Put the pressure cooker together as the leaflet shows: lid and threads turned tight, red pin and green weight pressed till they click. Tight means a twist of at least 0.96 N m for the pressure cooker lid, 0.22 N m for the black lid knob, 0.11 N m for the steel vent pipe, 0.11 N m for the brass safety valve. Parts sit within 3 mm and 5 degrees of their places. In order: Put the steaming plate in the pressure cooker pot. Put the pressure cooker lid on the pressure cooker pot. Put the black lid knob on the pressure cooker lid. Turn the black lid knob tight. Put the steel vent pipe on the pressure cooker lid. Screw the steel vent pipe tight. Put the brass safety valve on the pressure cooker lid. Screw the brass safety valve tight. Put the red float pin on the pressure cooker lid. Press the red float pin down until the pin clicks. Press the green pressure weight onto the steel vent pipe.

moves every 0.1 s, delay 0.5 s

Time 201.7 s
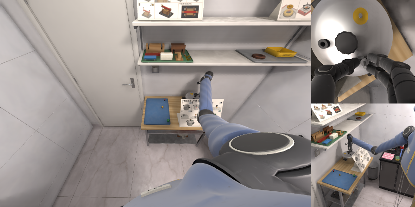C545 R630700478500600500553500585017t500480676i515519678m485519678e585645356 E474544

R500498499500472500500i500498499m500498499
Rt500504498i500496498m500497498
R499497498500515501500t500507497i500495498m500496498
R499497498500538501500
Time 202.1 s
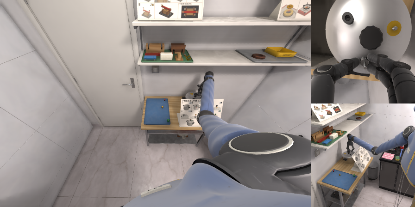C545 R630700478500600501477500597015t500481676i515518678m485518678e585646355 E474544

R498497498500552500500t500507498i500495499m500495499
R498497498500557500500i500496499
R498497498500557500500
R498498499500555500500t500506497m500494498
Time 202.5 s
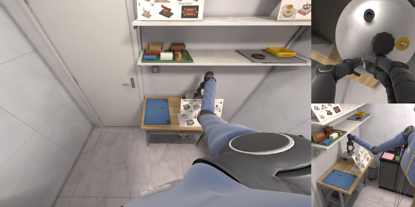C545 R630700478500600500461500592012t500482676i515515677m485517678e585645356 E474544

R499498499500549500500
R499497499500538500500t500504498m500495498
R499497499500523500500t500502500i500499500m500499500
R499497498500508500500t500499500i500501500m500501500
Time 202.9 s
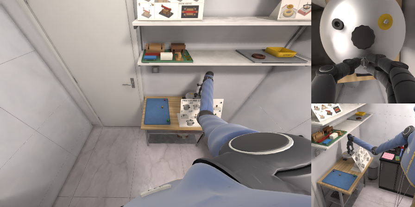C545 R630700478499600500538500592011t500483676i515515678m485517678e585646355 E474544

R500497498500485499500t500498500i500503500m500503500
R500498497500465499500t500497500i500504500m500504500
R500498497500452499500t500497500m500504500
R501498498500447500500i500502500
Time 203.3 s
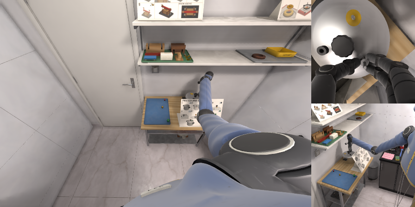C545 R629700478499600501582500557011t500482676i515515678m485516678e585644357 E474544

R501498498500446500500i500501500m500501500
R501498498501447500500t500504500i500496500m500495500
R501498498501450500500
R501497499500457500500t500505500m500495500
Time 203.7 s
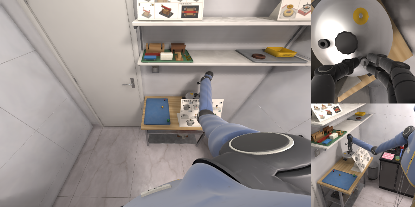C545 R630700478500600500552500585018t500479676i515519678m485520678e585646356 E474544

R500497499500472500500t500502499i500498499m500499499
Rt500504498i500496498m500497498
R499498498501515500500t500507497i500495498m500496498
R498497498500538500500
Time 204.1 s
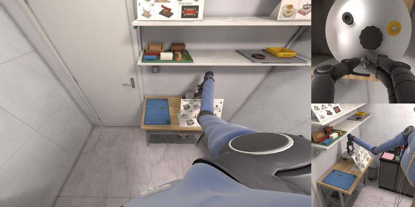C545 R630700478500600501477499597014t500481676i515517678m485518678e585646355 E474544

R498497498500552501500i500495499m500495499
R498497499500556501500
R498498499500558500500
R498498499500555500500m500495498
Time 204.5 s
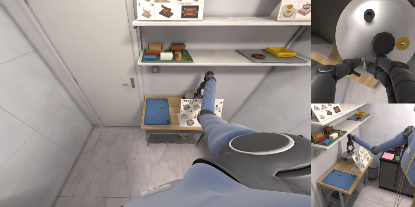C545 R630700478500600501461499592012t500482676i515516678m485517677e585646355 E474544

R499497499500548500500
R499497499500538500500
R499497498500522500500
Re500489509
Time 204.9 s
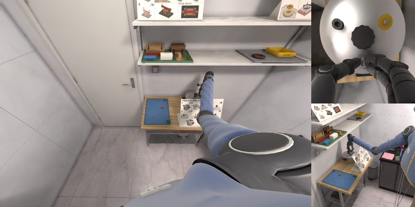C545 R630700478499600501539500592011t500483676i515515678m485517678e585646356 E474544

Rt500505498i500497498
Ri500497499m500497499
hold
Rt500504499i500497499
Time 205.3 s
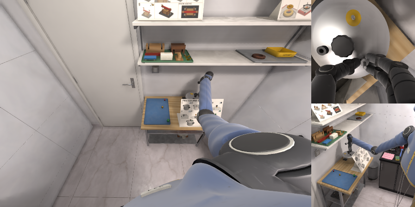C545 R629700478499600501581500558011t500483676i515515678m485516678e585645357 E474544

R500498498500502500500t500501500i500499500m500499500
R500498499500501500500t500499500i500501500m500501500
R500497498500484499500t500498500i500502500m500502500
R500498498500465499500t500497500i500503500m500503500
R500498497500453499500
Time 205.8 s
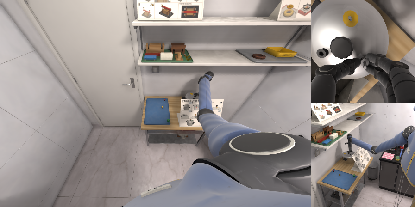C545 R629700478500600501582500558011t500483676i515516678m485516678e585644357 E474544

R501498497500448500500
R501498498500446500500i500502500
R501498499500447500500t500504500i500496500m500496500
R501498499501450500500t500502499i500498499m500499499
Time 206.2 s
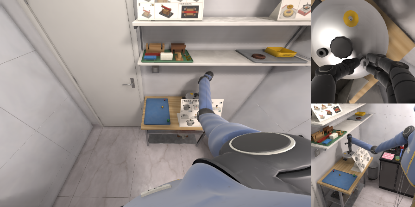C545 R630700478500600501572499569015t500481676i515517678m485518678e585645357 E474544

R501497498501457500500t500505499i500495499m500496499
R500498498501472500500t500507497i500494498m500495498
R500498498500490500500
R499498498500516500500
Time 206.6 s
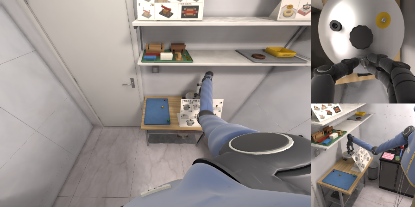C545 R630700478500600500505500600018t500479676i515519678m485520678e585646356 E474544

R499497498500538501500m500496499
R498497498500551501500
R498498499500556500500m500495499
R498498499500557500500
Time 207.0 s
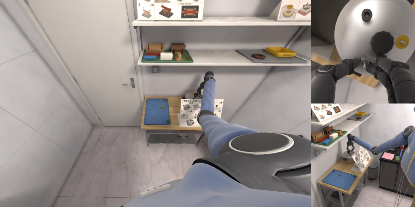C545 R630700478500600501454499589011t500482676i515515677m485516677e585646355 E474544

R499498499500555500500
R499498499500549500500
R499497499500538500500
R499498498500522500500
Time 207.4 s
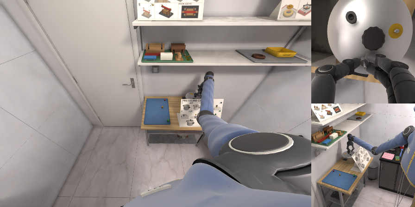C545 R630700478499600501508500600011t500483675i515515677m485517677e585646355 E474544

hold
hold
R500497498500501500500t500504499i500497499m500496499
R500497498500498500500t500501500i500499500m500499500
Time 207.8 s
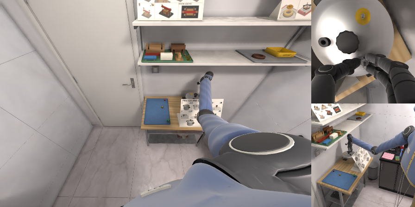C545 R630700478500600501574500567011t500483675i515514677m485516678e585644357 E474544

R500497497500480500500t500499500i500501500m500501500
R500497497500460499500t500498500i500502500m500502500
R500497497500451499500t500497500i500503500m500504500
R500498497500448500500
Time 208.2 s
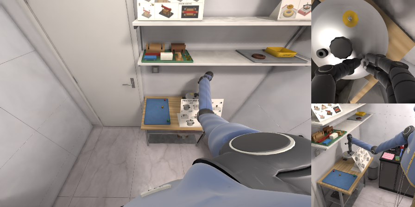C545 R629700478500600501582500557010t500483675i515514677m485516678e585644357 E474544

R501498498500448500500t500499500
R501498499500448500500i500500499
R501498499501449500500
R501498498501453500500i500502500
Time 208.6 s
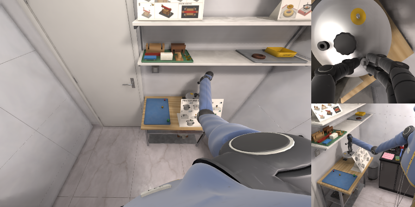C545 R630700478500600500557499582014t500481676i515517678m485517678e585646356 E474544

R500498498500471500500t500499500m500501500
R499497498500489500500
Rt500498500i500502500
hold
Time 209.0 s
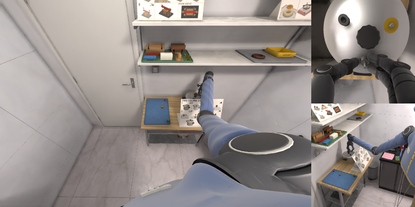C545 R630700478500600500485500599018t500479676i515518677m485520678e585646355 E474544

R500498499i500501500
R500502499
R501505500t500503500i500497500m500496500
Rt500503501i500496500
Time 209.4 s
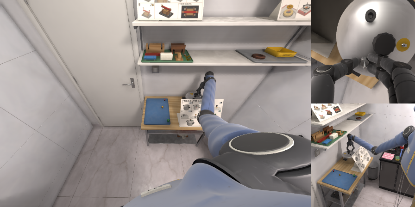C545 R630700478500600500451500587020t500478676i515520678m485521678e585646356 E474544

R500504499m500496500
Rt500503500i500496500m500496500
R499505499t500504500i500501500m500495500
Rm500501500
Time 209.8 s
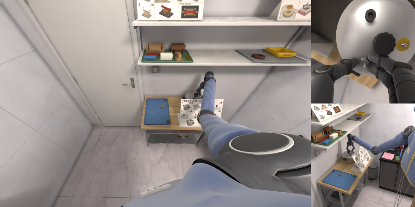C545 R630700478500600500451500587022t500477676i515521678m485521678e586645356 E474544

R499506499m500501500
R499505499t500504500
hold
Rt500504500
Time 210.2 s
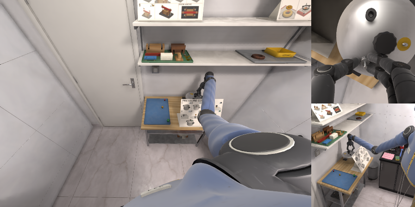C545 R631700479500600500452500587016t500479676i515518678m485517678e587645357 E474544

hold
Rt500504500
R498504499
Rt500504499i500497499m500497499
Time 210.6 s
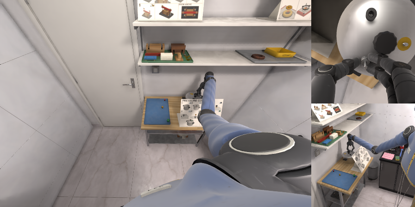C545 R631700479500600499452501587015t500482676i515520678m485517678e587644358 E474544

Rt500513494i500490496m500490496
Rt500521490i500483494m500483493
R498504499t500522489i500482493m500483493
Rm500487495
hold
Ri500482494m500490496
hold
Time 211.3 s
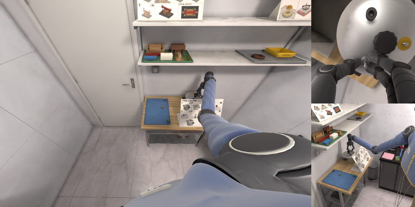C545 R631700478500600500452500587009t500485675i515519677m485513676e586644357 E474544

R497503499501502500500
R497504499501511500500
R497505498500521500500
R497505498500524500500
R497505498500523500500
R497505498500521500500
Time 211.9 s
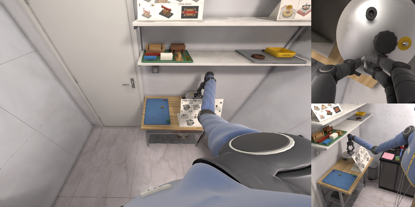C545 R631700478500600500452500588007t500485675i515518677m485511676e586645357 E474544

R497505499500520500500
R497505499500515500500
R497505499500511500500
R498505499500508500500
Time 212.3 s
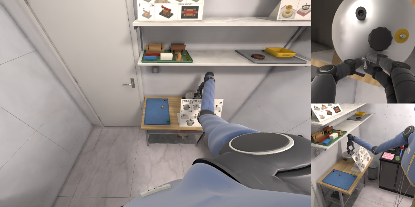C545 R631701478500600500477500597007t500485675i515518677m485511676e586646357 E474544

R498505499500508500500
R498505499501508500500
R500498499500498500500
Ri500484494m500487495
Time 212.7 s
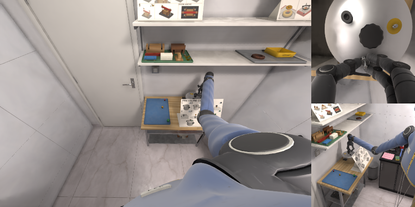C545 R631701478500600500500500600007t500486675i515517677m485511676e586646357 E474544

hold
hold
hold
R499497498500500500500
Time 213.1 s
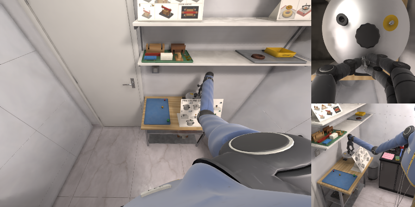C545 R631700478500600501509500600007t500486674i515518677m485511676e586646357 E474544

hold
hold
hold
Rt500517493i500486495m500491496
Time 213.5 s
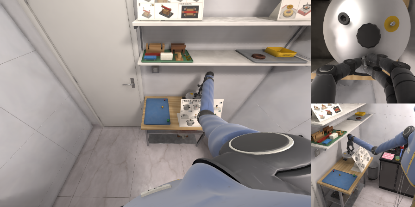C545 R631700478499600500504500600006t500485675i515518677m485510676e585646356 E474544

Rt500506497i500494498m500497498
R499498498500501500500t500499500i500501500m500501500
Rt500498500i500502500m500502500
Rt500497500i500503500m500502500
R500499499t500497500i500503500m500503500
Ri500503500
hold
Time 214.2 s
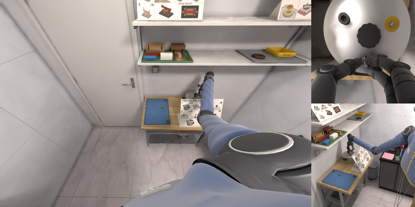C545 R631700477499600500504500600008t500485675i515519678m485511676e585646355 E474544

R499498498m500502500
Rt500498500m500501500
Rt500499500i500502500
hold
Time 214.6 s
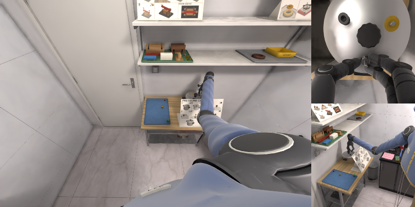C545 R631700477499600500505500600014t500482675i515521677m485514676e585646356 E474544

Rm500499500
hold
hold
R499484498
R497470498501500499500i500501501
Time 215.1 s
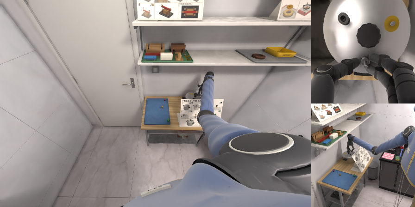C545 R631700477499600500505500600017t500480675i515524677m485516676e585646356 E474544

R488464497503500499500i500498501m500502500
R475468495504501500500t500496501i500500501m500507501
R460479494506501500500t500495501m500508501
R450491494508501500500t500495501i500501500
R445500493508500500500m500504501
R445502494507501500500t500498501
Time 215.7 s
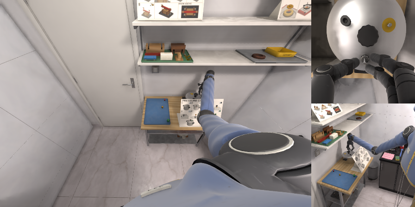C545 R630693477500600501505499600018t500480675i515525678m485515676e584647355 E474544

R446506494506501500500
R446508494505500501500
R447512493505500501500
R448514494505501500500
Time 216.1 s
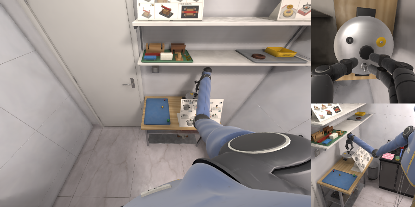C545 R613686476500599511506489599026t500476676i515524678m485523677e574658348 E474544

R449518493504501500500
R450519494502501501500
R451521494500501501500
R452521495498501500500
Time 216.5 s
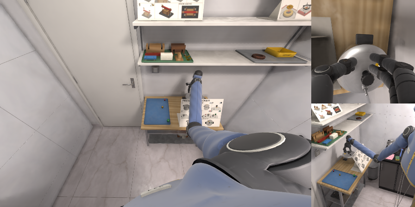C545 R591689474500598520507480598028t500474677i515524678m485524678e563667340 E474544

R451521495497501500500
R451521495496501501500
R451520495494501501500
R452520495493501501500
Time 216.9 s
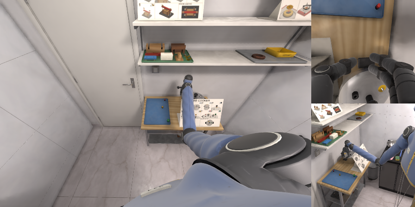C545 R570697472501597524509476597028t500474677i515524678m485524678e556672333 E474544

R454519496493501501500
R457519495493501501500
R461515496493500501500
R467513496493500500500
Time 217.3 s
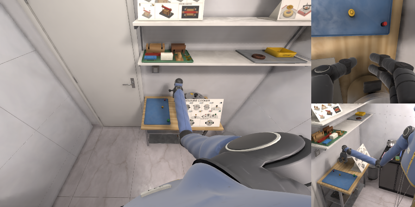C545 R549707470501598518510482598028t500474677i515524678m485524678e551673333 E474544

R474509497495501500500
R481507497496501501500
R490503498
hold
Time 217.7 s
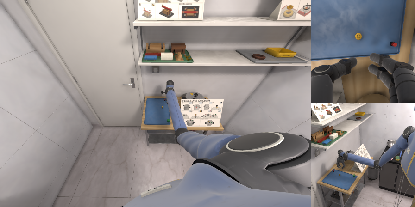C545 R531716468501600508512492599028t500474677i515524678m485524678e543670337 E474544

hold
hold
R498509499
R496521499
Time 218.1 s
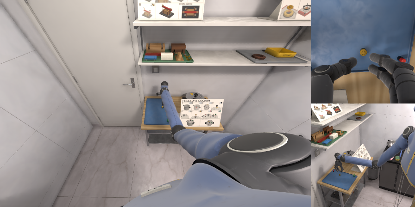C545 R521721467500600500513500599028t500474677i515524678m485524678e539667340 E474544

R496526498
R498523499
R500518499
R500513498
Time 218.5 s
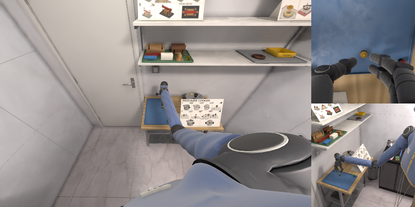C545 R520723467500600500513500599028t500474677i515524678m485524678e538667340 E474544

R500506498
hold
hold
R500498499
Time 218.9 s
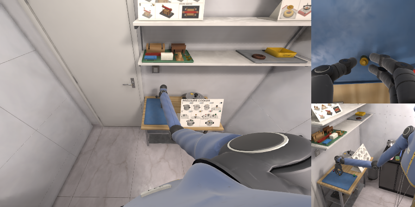C545 R519733467500600500513500599028t500474677i515524678m485524678e537667339 E474544

hold
Rt500505500i500495500m500495500
R500499499
Rt500506500i500495500m500495500
Rt500506500i500495500m500495500
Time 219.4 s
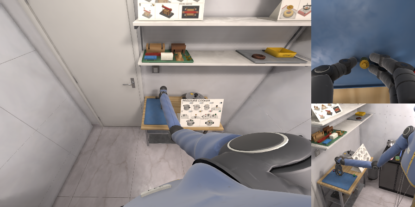C545 R519735467500600500513500599028t500474677i515524678m485524678e537668339 E474544

R500498499t500502499i500499499m500498499
Rt500505498i500497499m500496499
R500499499t500507497i500496498m500495498
Rt500504499i500498500m500497499
hold
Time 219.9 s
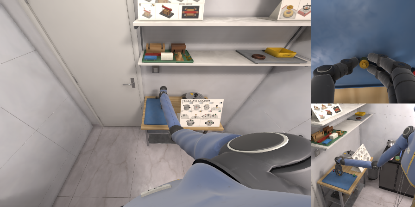C545 R519735467500600500513500599018t500479677i515519678m485519678e536668339 E474544

Rm500496499
R499499499i500498500
Rt500504498i500498499m500495498
hold
